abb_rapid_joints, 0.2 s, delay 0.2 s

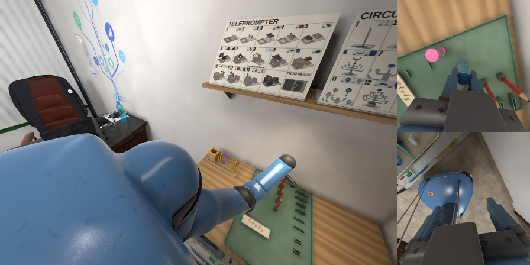R joints 0 -33 141 0 -109 0, 228 -215 847, 0 0 -100, 0 -100 0, 94. L joints 3 44 56 -10 -98 79, 684 289 895, 3 17 -98, 99 -10 1, 26. Torso joints 667. Base. Head 60 35. Camera 75 75 1610, 41 71 -57, 87 -50 0
T_ROB_R: MoveAbsJ [-0.4,-32.8,141.3,0.0,-108.5,0.3], vmax, fine, tool0;
T_ROB_R: g_MoveTo 94.0;
T_ROB_L: MoveAbsJ [3.4,44.2,55.8,-9.9,-97.7,79.2], vmax, fine, tool0;
T_ROB_L: g_MoveTo 26.3;
Set_torso [666.7];
Set_base [0.0,0.0,0.0];
Set_head [60.1,35.0];

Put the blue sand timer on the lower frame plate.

T_ROB_R: MoveAbsJ [-0.3,-32.8,141.2,0.0,-108.5,0.3], vmax, fine, tool0;
T_ROB_L: MoveAbsJ [11.1,41.5,71.1,-10.1,-106.1,68.8], vmax, fine, tool0;
T_ROB_L: g_MoveTo 0.8;
